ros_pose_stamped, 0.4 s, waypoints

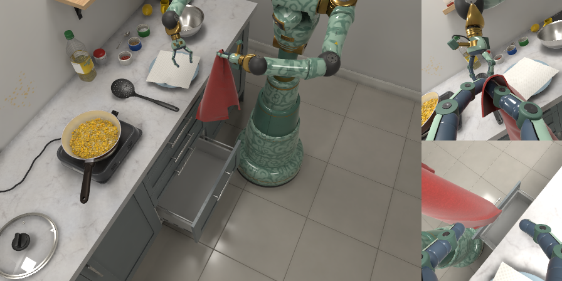R 413 -321 1184, 38 48 -79, 68 -72 -12, 44, tips 0 -28 96, 0 28 97. L 389 -169 1279, -21 -95 -22, -82 30 -48, 0, tips 0 0 97, 0 -8 99. Camera 1258 266 2193, -47 -27 -84, -45 89 -3
right_pose: {position: {x: 0.4126, y: -0.3212, z: 1.1845}, orientation: {x: -0.887, y: -0.330, z: -0.275, w: 0.170}}
right_gripper: {position: 0.0442}
right_thumb: {thumb_x: 0.0000, thumb_y: -0.0275, thumb_z: 0.0961}
right_index: {index_x: 0.0000, index_y: 0.0276, index_z: 0.0967}
left_pose: {position: {x: 0.3892, y: -0.1694, z: 1.2789}, orientation: {x: 0.315, y: -0.716, z: 0.501, w: 0.371}}
left_gripper: {position: 0.0000}
left_thumb: {thumb_x: 0.0000, thumb_y: -0.0005, thumb_z: 0.0966}
left_index: {index_x: 0.0000, index_y: -0.0082, index_z: 0.0993}

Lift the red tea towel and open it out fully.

right_pose: {position: {x: 0.3834, y: -0.3305, z: 1.1595}, orientation: {x: -0.789, y: -0.452, z: -0.340, w: 0.241}}
right_gripper: {position: 0.0441}
right_thumb: {thumb_x: 0.0000, thumb_y: -0.0277, thumb_z: 0.0961}
right_index: {index_x: 0.0000, index_y: 0.0272, index_z: 0.0966}
left_pose: {position: {x: 0.3868, y: -0.1651, z: 1.3039}, orientation: {x: 0.435, y: -0.700, z: 0.421, w: 0.379}}
left_gripper: {position: 0.0005}
left_thumb: {thumb_x: 0.0000, thumb_y: -0.0203, thumb_z: 0.0821}
left_index: {index_x: 0.0000, index_y: 0.0249, index_z: 0.0749}
